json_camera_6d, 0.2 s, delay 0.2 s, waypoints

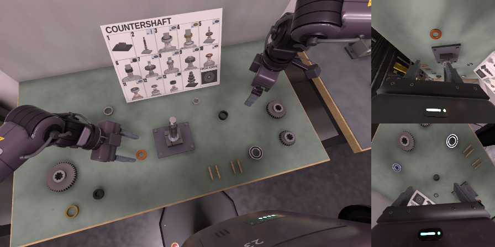R 215 -110 572, -3 36 93, -45 83 -33, 106. L -173 81 605, 58 31 75, 4 -93 35, 65. Base. Camera 1577, 5 -35 -94
{"right": {"position": [0.215, -0.110, 0.572], "rotation": [0.893, 0.429, -0.139, -0.450, 0.829, -0.332], "gripper": 0.106}, "left": {"position": [-0.173, 0.081, 0.605], "rotation": [-0.815, 0.170, 0.555, 0.045, -0.935, 0.352], "gripper": 0.065}, "base": [0.000, 0.000, 0.000]}

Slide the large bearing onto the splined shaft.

{"right": {"position": [0.229, -0.098, 0.589], "rotation": [0.983, 0.177, -0.052, -0.184, 0.917, -0.353], "gripper": 0.110}, "left": {"position": [-0.210, 0.105, 0.589], "rotation": [-0.904, -0.020, 0.427, 0.189, -0.915, 0.357], "gripper": 0.065}, "base": [0.000, 0.000, 0.000]}
